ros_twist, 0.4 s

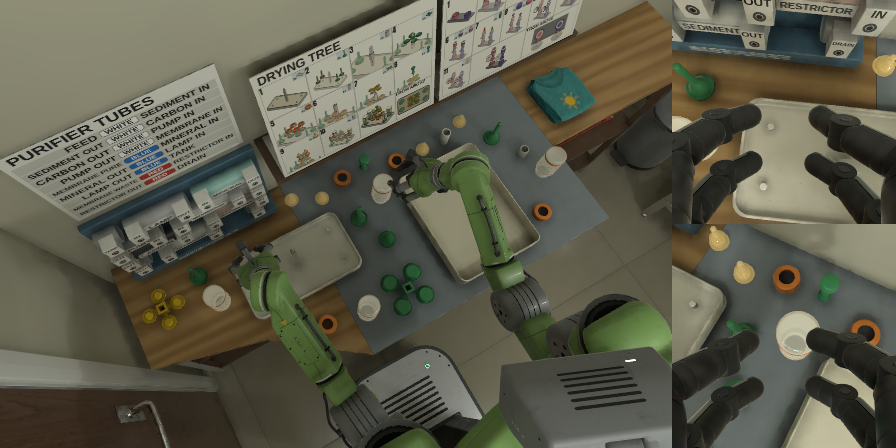R 602 -161 223, 49 28 -83, 50 -87 0, 30, tips 18 -23 146, 18 23 147, -18 23 147, -18 -23 146. L 589 270 219, 56 5 -82, 10 -99 0, 30, tips 18 23 147, 18 -23 147, -18 -23 147, -18 23 147. Base. Camera 213 228 1397, 29 -15 -95, -47 -88 -1

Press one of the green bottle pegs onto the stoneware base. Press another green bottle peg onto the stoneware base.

right_twist: {linear: {x: 0.000, y: 0.000, z: -0.105}, angular: {x: 0.00, y: 0.00, z: 0.00}}
right_gripper: {position: 0.030}
right_thumb: {thumb_x: 0.000, thumb_y: 0.000, thumb_z: 0.000}
right_index: {index_x: 0.000, index_y: 0.000, index_z: 0.000}
right_middle: {middle_x: 0.000, middle_y: 0.000, middle_z: 0.000}
right_ring: {ring_x: 0.000, ring_y: 0.000, ring_z: 0.000}
left_twist: {linear: {x: 0.000, y: 0.000, z: -0.106}, angular: {x: 0.00, y: 0.00, z: 0.00}}
left_gripper: {position: 0.030}
left_thumb: {thumb_x: 0.000, thumb_y: 0.000, thumb_z: 0.000}
left_index: {index_x: 0.000, index_y: 0.000, index_z: 0.000}
left_middle: {middle_x: 0.000, middle_y: 0.000, middle_z: 0.000}
left_ring: {ring_x: 0.000, ring_y: 0.000, ring_z: 0.000}
cmd_vel: {linear: {x: 0.000, y: 0.000}, angular: {z: 0.000}}
